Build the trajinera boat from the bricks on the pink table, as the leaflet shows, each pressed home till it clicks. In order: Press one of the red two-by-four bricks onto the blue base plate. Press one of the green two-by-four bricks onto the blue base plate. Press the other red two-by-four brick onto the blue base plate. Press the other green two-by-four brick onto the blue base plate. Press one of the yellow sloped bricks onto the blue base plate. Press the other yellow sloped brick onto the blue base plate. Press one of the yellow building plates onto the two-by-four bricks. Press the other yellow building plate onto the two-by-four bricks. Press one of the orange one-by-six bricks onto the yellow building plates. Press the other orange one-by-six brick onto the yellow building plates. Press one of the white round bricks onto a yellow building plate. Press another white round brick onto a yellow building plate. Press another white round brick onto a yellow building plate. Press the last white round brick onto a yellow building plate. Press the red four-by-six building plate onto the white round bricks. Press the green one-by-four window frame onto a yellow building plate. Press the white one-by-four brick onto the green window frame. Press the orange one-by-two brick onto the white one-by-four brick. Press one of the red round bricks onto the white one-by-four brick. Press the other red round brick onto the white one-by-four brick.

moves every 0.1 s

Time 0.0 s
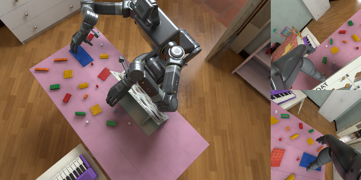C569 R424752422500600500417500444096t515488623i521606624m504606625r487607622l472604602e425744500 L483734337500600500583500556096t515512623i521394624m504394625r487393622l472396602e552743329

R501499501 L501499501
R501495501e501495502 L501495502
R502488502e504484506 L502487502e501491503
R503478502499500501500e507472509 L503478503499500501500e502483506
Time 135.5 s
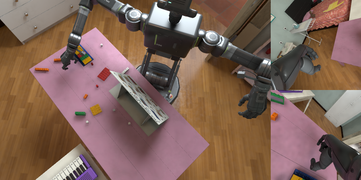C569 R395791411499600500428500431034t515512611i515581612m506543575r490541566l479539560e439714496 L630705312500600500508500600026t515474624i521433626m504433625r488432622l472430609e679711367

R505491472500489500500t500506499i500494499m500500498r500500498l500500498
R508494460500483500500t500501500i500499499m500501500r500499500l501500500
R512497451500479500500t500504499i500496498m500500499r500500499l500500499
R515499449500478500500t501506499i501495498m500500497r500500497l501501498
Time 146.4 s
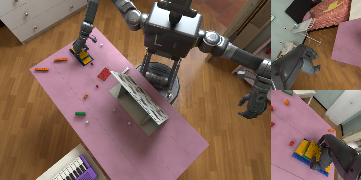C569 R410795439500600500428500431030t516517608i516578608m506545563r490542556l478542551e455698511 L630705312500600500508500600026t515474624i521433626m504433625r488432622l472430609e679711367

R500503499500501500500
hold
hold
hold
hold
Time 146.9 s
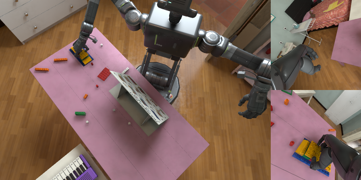C569 R410796439500600500427500431030t516517608i516578608m506545563r490542556l478542551e456700511 L630705312500600500508500600026t515474624i521433626m504433625r488432622l472430609e679711367

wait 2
R499500498
hold
R499500498
hold
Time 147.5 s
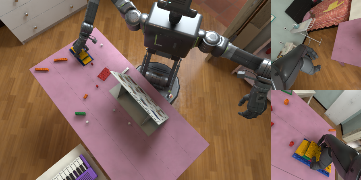C569 R410796439500600500427500431030t516517608i516578608m506545563r490542556l478542551e455700511 L630705312500600500508500600026t515474624i521433626m504433625r488432622l472430609e679711367

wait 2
R500500499
R500502499
R500505500
R499507500
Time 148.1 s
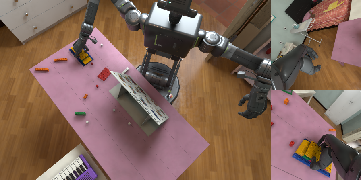C569 R410797439500600500427500431030t516517608i516578608m506545563r490542556l478542551e455701511 L630705312500600500508500600026t515474624i521433626m504433625r488432622l472430609e679711367

R499507500
R499505500
R500503500
R500502500
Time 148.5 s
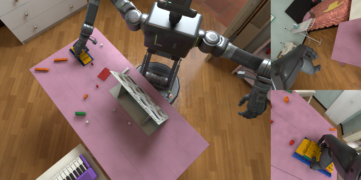C569 R410799439500600500427500431030t516517607i516578608m506545563r490542556l478542551e455703511 L630705312500600500508500600026t515474624i521433626m504433625r488432622l472430609e679711367

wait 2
R499502501
R499501502
hold
R499501502
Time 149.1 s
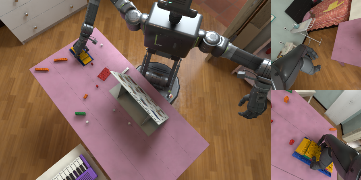C569 R410799440500600500427500431030t516517607i516578608m506545563r490542556l478542551e455703511 L630705312500600500508500600026t515474624i521433626m504433625r488432622l472430609e679711367

hold
R500501500
R500503500
R499505499
